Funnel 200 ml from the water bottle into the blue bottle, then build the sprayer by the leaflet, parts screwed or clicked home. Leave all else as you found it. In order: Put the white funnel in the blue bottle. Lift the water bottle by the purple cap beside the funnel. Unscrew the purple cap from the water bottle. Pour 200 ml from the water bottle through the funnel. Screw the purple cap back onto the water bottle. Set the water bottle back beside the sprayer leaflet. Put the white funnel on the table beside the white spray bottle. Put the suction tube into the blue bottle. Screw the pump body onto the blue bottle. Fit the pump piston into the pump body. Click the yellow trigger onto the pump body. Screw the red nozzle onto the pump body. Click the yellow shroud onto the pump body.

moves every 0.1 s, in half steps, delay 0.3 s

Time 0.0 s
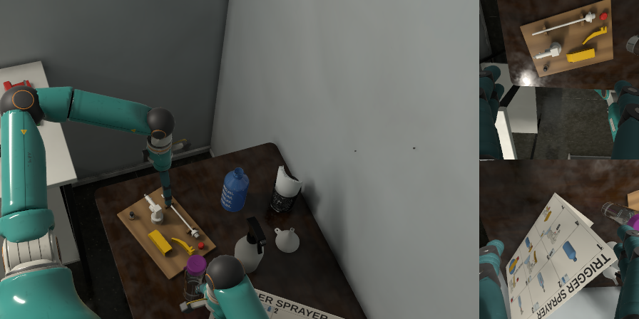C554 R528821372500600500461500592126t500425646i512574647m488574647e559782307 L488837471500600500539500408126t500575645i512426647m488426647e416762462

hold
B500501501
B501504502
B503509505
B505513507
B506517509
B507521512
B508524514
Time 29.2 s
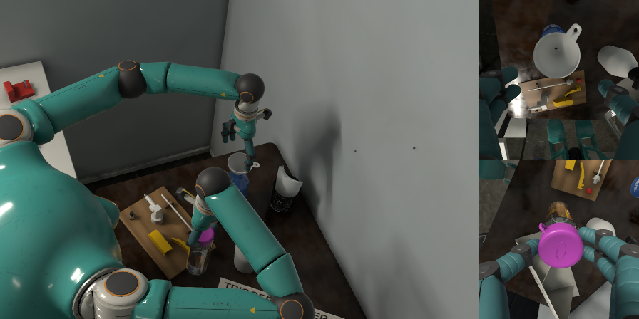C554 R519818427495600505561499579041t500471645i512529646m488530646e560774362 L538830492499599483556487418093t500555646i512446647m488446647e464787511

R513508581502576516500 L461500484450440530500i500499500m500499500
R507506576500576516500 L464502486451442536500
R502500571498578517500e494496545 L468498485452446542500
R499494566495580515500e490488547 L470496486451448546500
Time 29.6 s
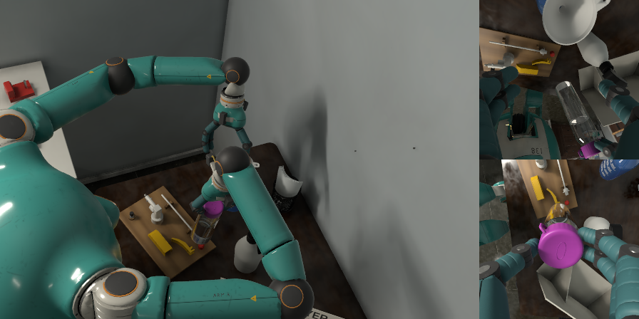C554 R524817444487598513595508532041t500471645i512529646m488530646e560775371 L529828488500586450589477461094t500556646i512446647m488446647e455796518

R497492558493576514500e490490543 L474494487456452547500
R498494535496546509500 L484496493474472531500
R498498511501516504500 L495498497492492510500
hold
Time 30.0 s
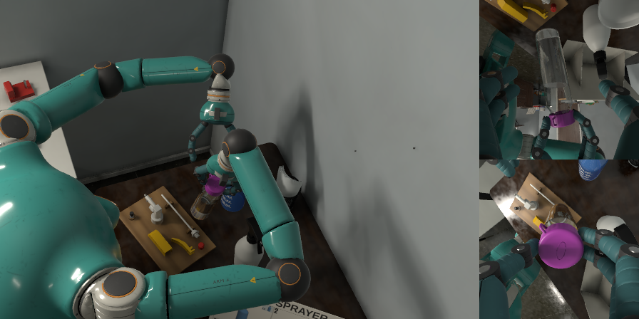C554 R524817460485597518594519473041t500471645i512529646m488530646e558774382 L522827484502563422600504506094t500556646i512445647m488445647e447805522

hold
R500498500
hold
hold
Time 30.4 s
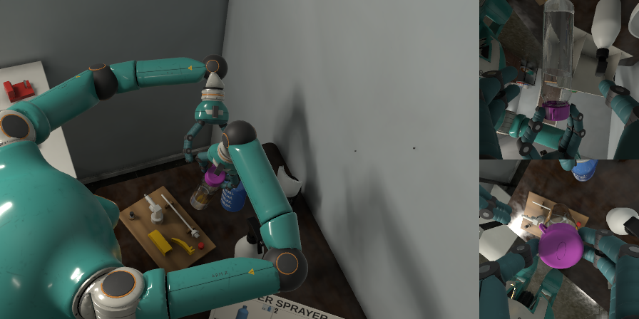C554 R524817463485597520589522460041t500471645i512529646m488530646e558774382 L521827483503558418598513513094t500556646i512445647m488445647e446806522

hold
L500514482498500500500
L500526465
L499530459498500500500
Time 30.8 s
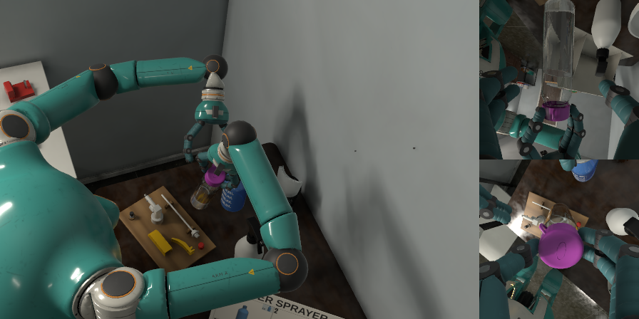C554 R524817463485597520589522460041t500471645i512529646m488530646e558774382 L521827483503558418598513513094t500556646i512445647m488445647e446806522

L499528461t500498500i500502500m500502500
L500526463498500500500t500495500i500503500m500503500
L500524465t500497500i500502500m500502500
L501522469t500497500i500504500m500504500
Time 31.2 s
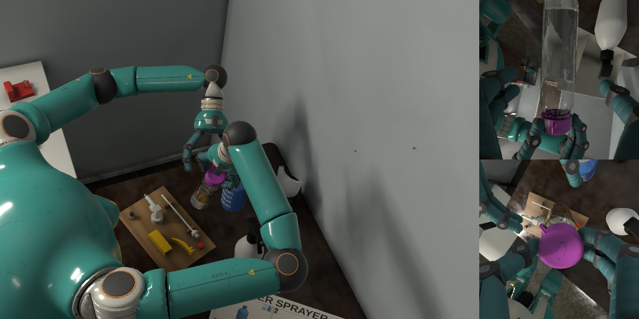C554 R524817463485597520589522460041t500471645i512529646m488530646e558774382 L521832476503557418598514512094t500556646i512445647m488445647e445811520

L502518473t500498500i500504500m500504500
L501510485t500498500
Lt500493500i500506500m500506500
L500500500t500499500i500501500m500501500
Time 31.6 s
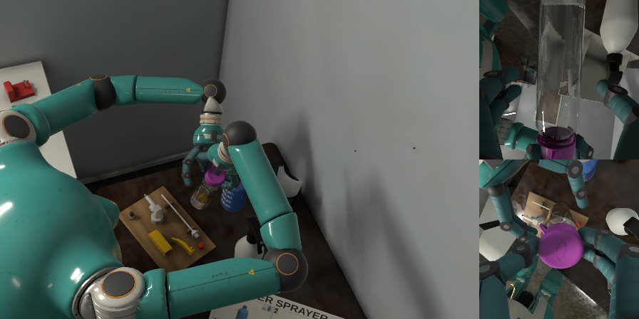C554 R524817463485597520589522460041t500471645i512529646m488530646e558774382 L521837469502556417598514512087t500552646i512448647m488448647e445814519

Lt500498500i500504500m500504500
Lt500499500i500505500m500505500
Lt500497500
Lt500497500i500505500m500505500
